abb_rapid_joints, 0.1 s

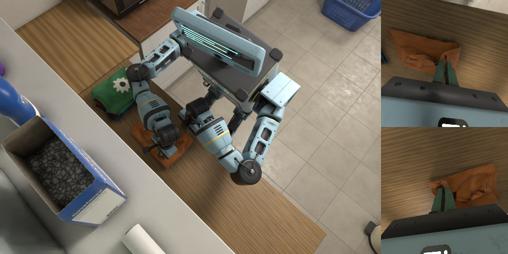R joints 119 1 -84 77 81 -103 -103, 525 32 1031, 17 -14 -97, -6 -99 14, 5. L joints 111 24 -73 126 86 -99 98, 369 35 1032, 16 -14 -98, 6 99 -13, 6. Torso joints 430. Base. Camera 696 352 2134, -29 -26 -92, -70 72 2
T_ROB_R: MoveAbsJ [118.7,0.9,-83.6,76.9,81.2,-102.9,-102.6], vmax, fine, tool0;
T_ROB_R: g_MoveTo 4.9;
T_ROB_L: MoveAbsJ [110.9,23.5,-72.8,126.4,85.9,-98.6,98.4], vmax, fine, tool0;
T_ROB_L: g_MoveTo 6.4;
Set_torso [429.7];
Set_base [0.0,0.0,0.0];

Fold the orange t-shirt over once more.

T_ROB_R: MoveAbsJ [118.7,0.7,-83.6,76.6,81.2,-102.9,-102.7], vmax, fine, tool0;
T_ROB_R: g_MoveTo 6.9;
T_ROB_L: MoveAbsJ [110.9,23.7,-72.8,126.5,85.9,-98.6,98.3], vmax, fine, tool0;
T_ROB_L: g_MoveTo 7.4;
Set_base [0.1,-30.6,0.0];
